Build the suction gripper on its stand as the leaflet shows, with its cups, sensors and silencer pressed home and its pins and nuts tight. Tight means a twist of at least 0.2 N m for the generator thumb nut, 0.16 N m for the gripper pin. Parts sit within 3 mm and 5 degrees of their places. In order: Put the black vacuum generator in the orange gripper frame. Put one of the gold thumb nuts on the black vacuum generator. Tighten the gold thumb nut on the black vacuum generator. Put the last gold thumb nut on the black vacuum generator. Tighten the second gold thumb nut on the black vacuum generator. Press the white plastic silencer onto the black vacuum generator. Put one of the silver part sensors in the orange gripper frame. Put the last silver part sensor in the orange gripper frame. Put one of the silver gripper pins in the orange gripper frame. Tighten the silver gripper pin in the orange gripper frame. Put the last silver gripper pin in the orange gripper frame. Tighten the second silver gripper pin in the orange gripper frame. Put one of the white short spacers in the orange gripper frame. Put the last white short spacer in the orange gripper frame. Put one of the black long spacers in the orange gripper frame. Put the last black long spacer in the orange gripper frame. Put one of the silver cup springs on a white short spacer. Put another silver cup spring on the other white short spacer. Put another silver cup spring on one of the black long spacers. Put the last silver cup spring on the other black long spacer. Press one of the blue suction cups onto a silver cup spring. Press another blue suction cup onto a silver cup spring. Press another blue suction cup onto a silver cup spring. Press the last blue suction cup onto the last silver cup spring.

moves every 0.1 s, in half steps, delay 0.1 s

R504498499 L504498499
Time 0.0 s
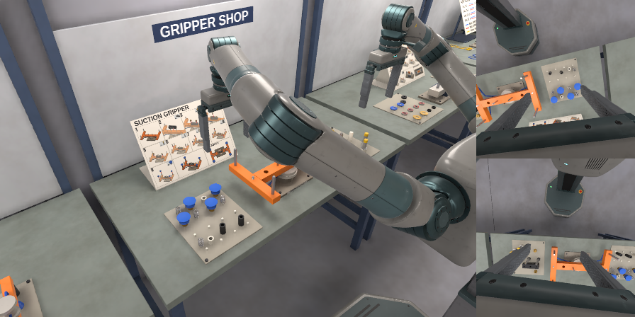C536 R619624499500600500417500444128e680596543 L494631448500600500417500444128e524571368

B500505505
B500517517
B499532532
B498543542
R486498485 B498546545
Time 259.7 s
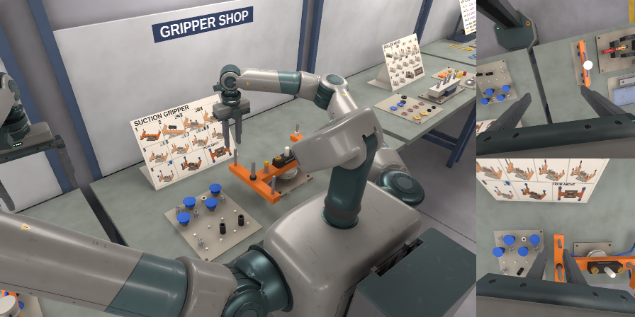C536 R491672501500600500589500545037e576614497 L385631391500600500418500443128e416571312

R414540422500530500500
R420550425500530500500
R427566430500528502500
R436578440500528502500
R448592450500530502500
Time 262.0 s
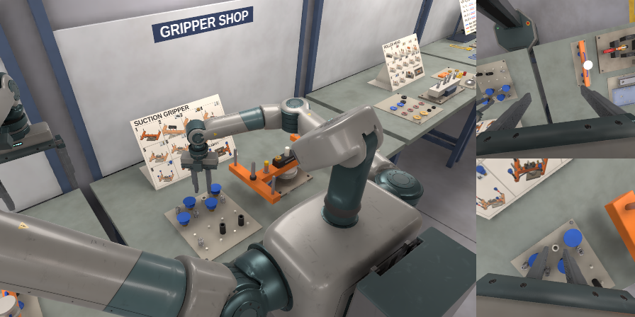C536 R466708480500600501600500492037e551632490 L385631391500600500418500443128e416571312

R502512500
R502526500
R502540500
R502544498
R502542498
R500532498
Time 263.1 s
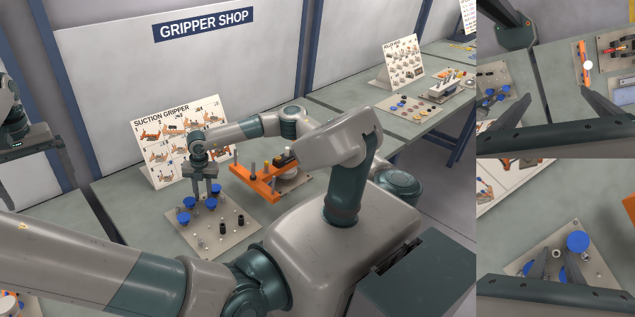C536 R466719480500600500600500492037e550638490 L385631391500600500418500443128e416571311

hold
hold
hold
R502490498
R500476498
R502452498
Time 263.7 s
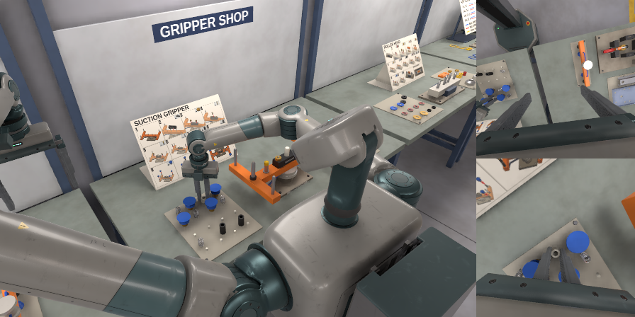C536 R466719480500600500600500492021e550638490 L385631391500600500418500443128e416571312

R504426501
R510402502
R520384502
R536378504
R551380511
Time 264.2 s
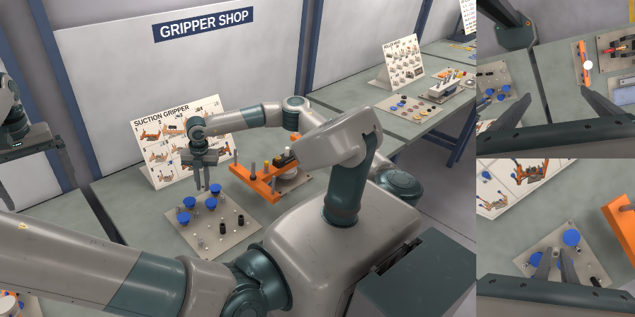C536 R467703480500600501600500492021e552628491 L385631391500600500418500443128e416571311

R568392520498500500500
R583402525
R594414529
R604426531
R612442532
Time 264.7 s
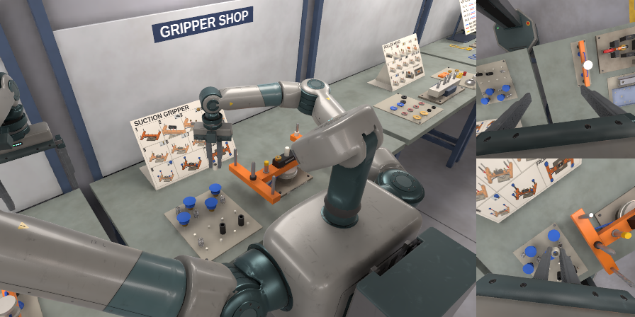C536 R484677485499600500600501492021e571614496 L385631391500600500418500443128e416571312

R620458536
R625470539e615488514
R628480543
R630488544
R629494539
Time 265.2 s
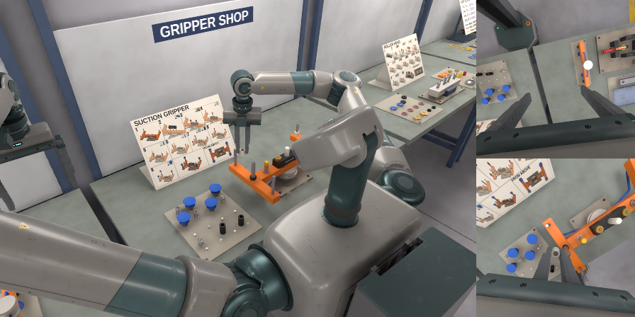C536 R510670494499600500600501492021e598612499 L385631391500600500418500443128e416571312

R630498535
R632496536
R631492538
R629488537
R626488535e608512473
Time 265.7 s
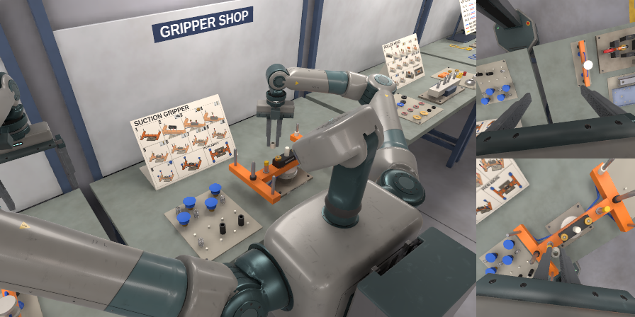C536 R539668502499600500600501492021e626616496 L385631391500600500418500443128e416571312

R626490533e605512468
R628494535
R627498537
R627502537
R628504535
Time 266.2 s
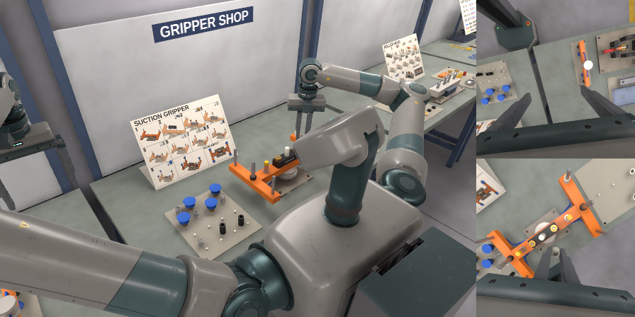C536 R567667510499600500600501492021e650620488 L385631391500600500418500443128e416571312

R628510533
R626520535
R616532535
R596540529
R571542521
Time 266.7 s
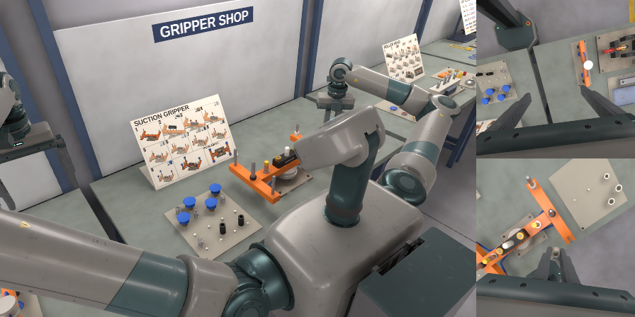C536 R595672518499600500600501492021e667628477 L385631391500600500418500443128e416571312

R543540512
R522528504
R508514499
hold
hold
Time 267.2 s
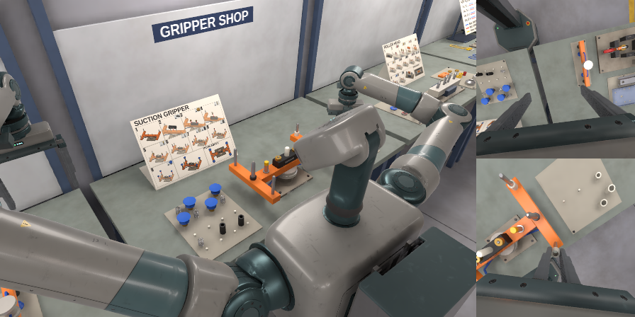C536 R602679521500600500600500492021e671630474 L385631391500600500418500443128e416571312

R500498498
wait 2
R498498498
R496498497
hold
R499498496
hold
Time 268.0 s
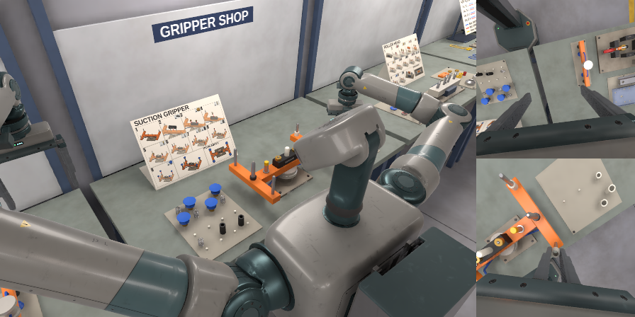C536 R602679521500600500600500492021e670630474 L385631391500600500418500443128e416571312

hold
R500498498
hold
R500498500
R502500502
R502502502
R500508502
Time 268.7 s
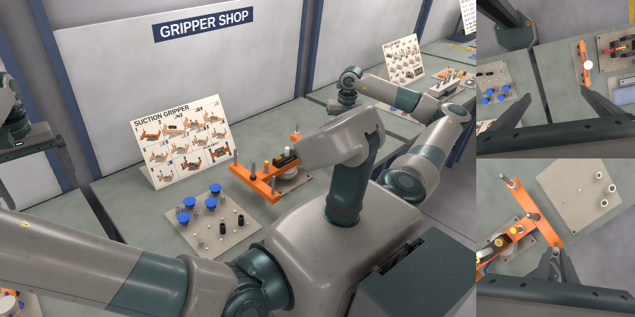C536 R602679521500600500600500492021e670630474 L385631391500600500418500443128e416571312

R498512500
R498516498
hold
R498506498
hold
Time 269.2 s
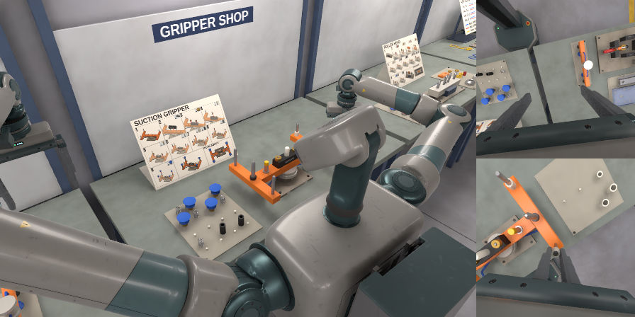C536 R602682521500600500600500492021e670631474 L386630391500600500418500443128e416571312

hold
hold
R498510498
R498524498
R498538498
R498546498
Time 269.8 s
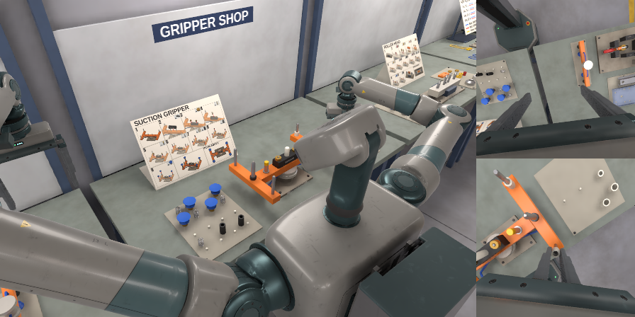C536 R602684521500600500600500492021e671631474 L386631391500600500418500443128e416571312

R498546498
R498544500
R498534498
R498526498
R498514498
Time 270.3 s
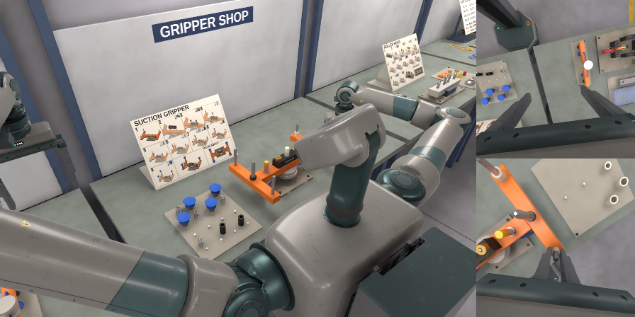C536 R602694521500600500600500492021e671633473 L385631391500600500418500443128e416571312

R498506498502500500525
hold
hold
hold
hold
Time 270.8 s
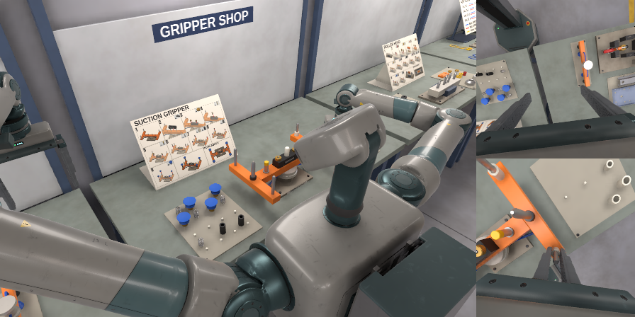C536 R602696521500600501600500492021e672634473 L386631391500600500418500443128e416571312

hold
R500494498
R502474498
R504450499e496484501
R503420496500498500500
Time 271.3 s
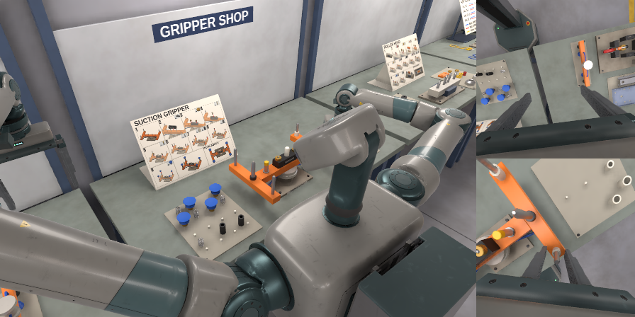C536 R602694521500600500600500492046e672633473 L385631391500600500418500443128e416571312

R495400493500494500503
R473394481498492500500
R447402466498490500494
R422424447500490500500
R408448433500490500493e449466536
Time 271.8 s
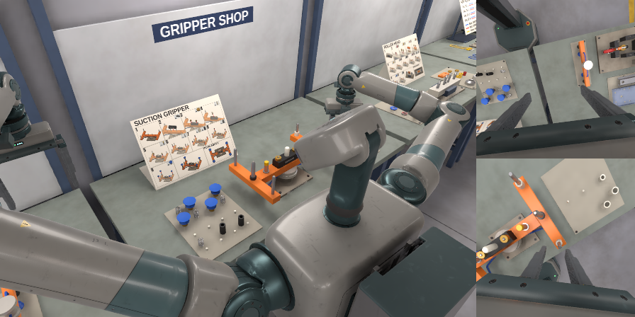C536 R596673518499600500600501497042e666627477 L385631391500600500418500443128e416571312

R402468424500490500500
R398478423498490500500
R398486423498492500500
R400492423498492500500
R399494419500490502500e420468539
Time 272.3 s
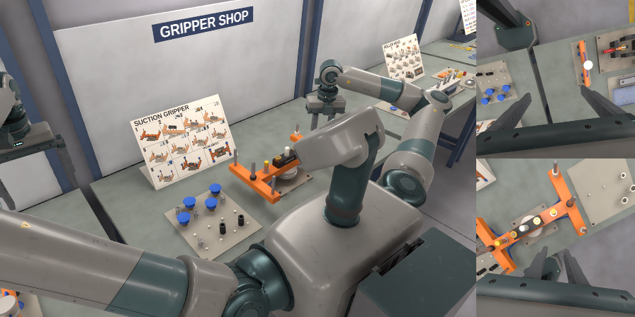C536 R576667504500600501600500504042e656622484 L385631391500600500418500443128e416571312

R397494415500490502497
R397498415500490502507
R399502419498490502500
R398504421498490502500
R399504419498490502500e386470526
